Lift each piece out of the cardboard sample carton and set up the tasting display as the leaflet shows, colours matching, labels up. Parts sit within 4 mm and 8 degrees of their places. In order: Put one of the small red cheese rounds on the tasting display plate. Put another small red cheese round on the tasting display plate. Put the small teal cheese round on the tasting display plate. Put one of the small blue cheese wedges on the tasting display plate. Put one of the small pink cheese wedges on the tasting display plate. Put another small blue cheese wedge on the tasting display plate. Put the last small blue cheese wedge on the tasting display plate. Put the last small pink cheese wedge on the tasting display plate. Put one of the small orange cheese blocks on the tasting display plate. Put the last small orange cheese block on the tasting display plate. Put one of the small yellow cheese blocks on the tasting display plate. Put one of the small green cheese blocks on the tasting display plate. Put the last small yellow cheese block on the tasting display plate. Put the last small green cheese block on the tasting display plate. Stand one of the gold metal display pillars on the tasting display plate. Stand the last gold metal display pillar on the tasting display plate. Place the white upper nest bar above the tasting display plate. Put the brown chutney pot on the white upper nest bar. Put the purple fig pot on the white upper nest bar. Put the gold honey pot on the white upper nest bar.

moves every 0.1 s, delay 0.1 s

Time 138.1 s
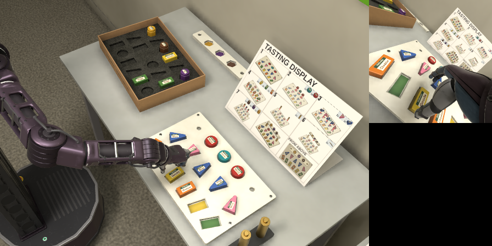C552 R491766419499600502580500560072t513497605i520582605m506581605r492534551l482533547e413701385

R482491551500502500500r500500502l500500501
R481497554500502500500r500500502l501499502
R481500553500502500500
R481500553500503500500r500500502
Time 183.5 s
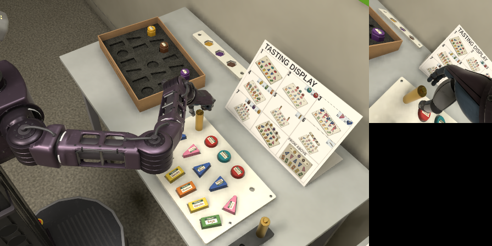C552 R515752460503600500583497555046t513510604i520569605m505569605r492535551l482534547e482700380

R518485458500503501500r500499504
R521494452500504501500r500500502l500500502
R521497451500504500500
R521499451500504500500r500500501
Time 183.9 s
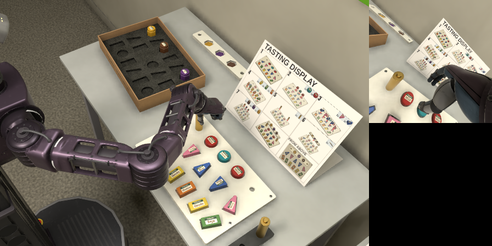C552 R523748441502600501586498551047t513510604i519569605m505569605r492534555l482533550e479698365

R521500451499504500500
R521500451499504501500e489499473
R521500451500504501500
R521499451500504500500
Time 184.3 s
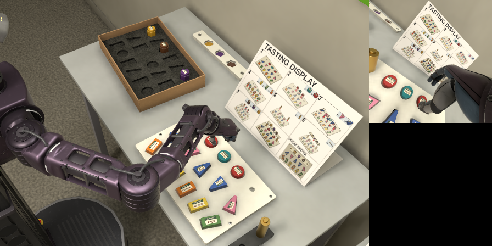C552 R531748423501600500588499547047t513510604i519569605m505569605r492534555l482533550e476699356

R521500450500504500500
R521499450500504500500
R521499451499504500500
R521499451499504500500
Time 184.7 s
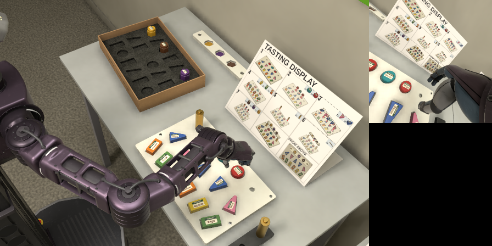C552 R541748402501600501591499542047t513510604i519569605m505569605r492534555l482533550e471700347

R521499451500503500500
R521499451500504500500
R522499452500504500500
R521501452499504500500
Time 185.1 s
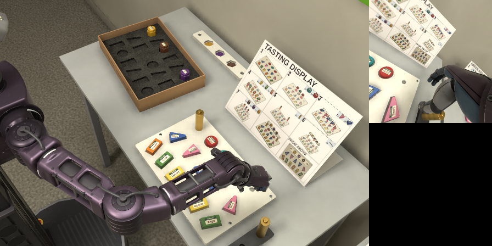C552 R551748379500600501593500537047t513510604i519569605m505569605r492534555l482533550e468701343

R520503455499503500500
R515508465500503500500
R509512478e506503508
R504511490
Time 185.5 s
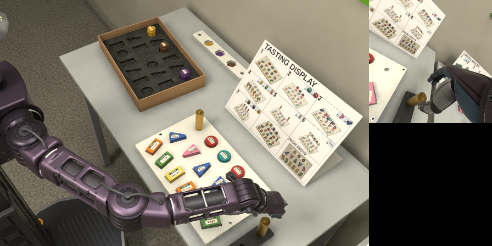C552 R557751365500600501594500533047t513510604i519569605m505569605r492534555l482533550e470702345

R501507497499501499500
hold
hold
hold
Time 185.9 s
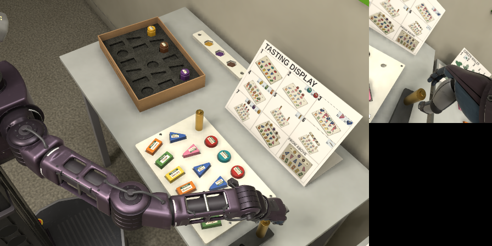C552 R558754363500600500595500532047t513510604i519569605m505569605r492534555l482533550e471703347

R499515500t500504500i500499500m500499500
R499529500t500510500i500495500m500496500r500500499l500500499
R499530500t500504500i500498500m500499500r499500500l501500500
R499518500t500511499i500494500m500494500r500500498l500500499
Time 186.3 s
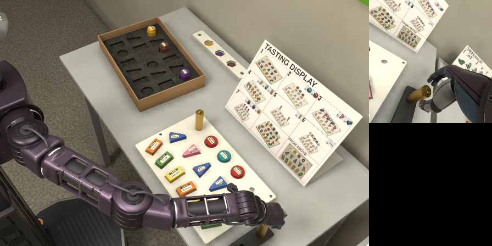C552 R558761363500600500595500532039t513515604i519567605m505567605r492534555l482533550e471705348

R498508500t500496500i500501500m500500501r500500501l500500501
hold
Rr500500501
hold
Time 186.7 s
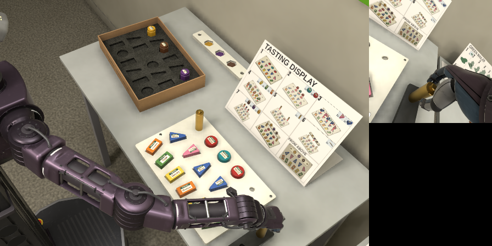C552 R559765363500600500595500532039t513514604i519566605m505566606r492534556l482533550e472708349

R499499501
hold
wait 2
Rt500506500i500494500m500493499
R498498500t500512500i500488500m500487499
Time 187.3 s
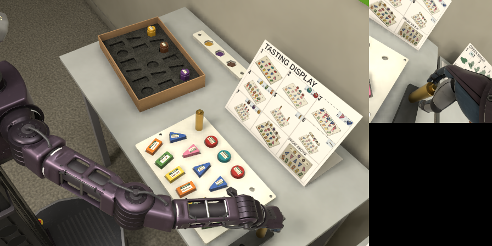C552 R559765363500600500595500532041t513512604i519567605m505566606r492534556l482533550e472708349

Rt500512500i500488500
Rt500502500i500499500m500499500l500500499
Rt501508498i500497499m500498499r500500498
R499498501t501515495i499493497m500495497l501500498
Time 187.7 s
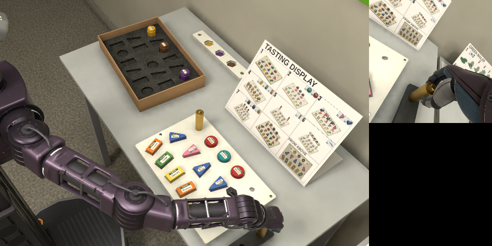C552 R559764363500600500595500532025t513520605i520559606m505556605r492534556l482533550e472707349

R499497501t502519494i499490497m500491497r500500497l501500498
R499493501m500493497
R498483502t502517494i499489497m500492497r500500498l500500498
R497474505i499488497r500500498l500500498
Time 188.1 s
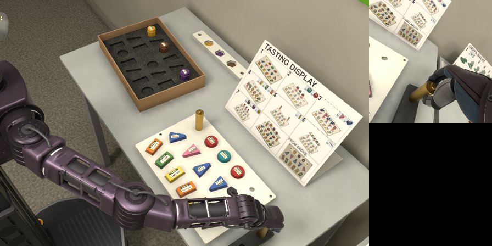C552 R559763363500600500595500532020t513524604i520558605m505555604r492534553l482533548e472706348

R496472521r500500498
R495476540t502517495r500500498l500500498
R495485553
R495494556r500500498l500501498
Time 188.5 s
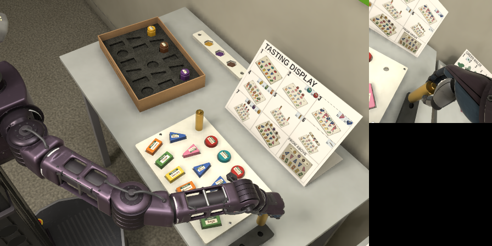C552 R558753373500600500595500532020t513523604i521558605m505554604r492534550l482533546e472702349

R495499556
R495502554500499500500
R495508543t502518494i498489497r500501499l500501499
R496512529e507498515
